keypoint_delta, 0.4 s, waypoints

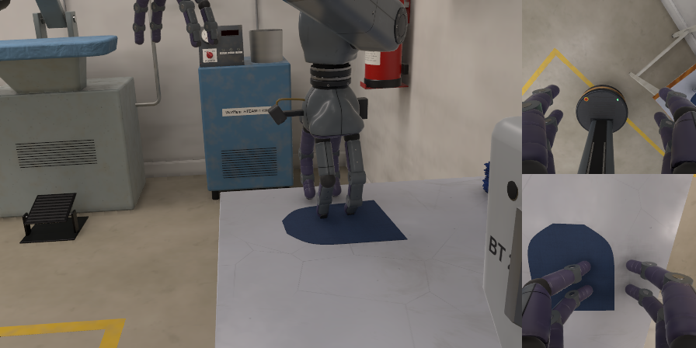R 95 310 793, -1 100 4, -17 -4 99, 54, tips 22 -37 176, 22 36 176, -22 36 176, -22 -38 176. L -177 76 1107, 0 100 0, 75 0 -66, 151, tips 22 88 176, 22 -88 176, -22 -88 176, -22 88 176. Camera 330, -1 32 95, 100 4 0

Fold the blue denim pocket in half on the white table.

R500503555494501505508500498t501501500i500500500m500500500r500502500 L501500500499501500500501500
